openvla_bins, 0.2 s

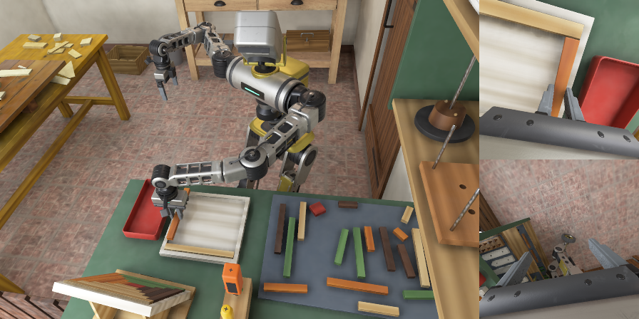R -319 -319 1550, 8 68 72, 27 -72 65, 110. L -225 198 1203, 8 69 71, -98 -7 19, 21. Base. Camera 1049, -8 -69 -72

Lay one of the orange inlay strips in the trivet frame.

128 128 128 128 128 128 255 128 130 130 128 128 128 27 128 128 128
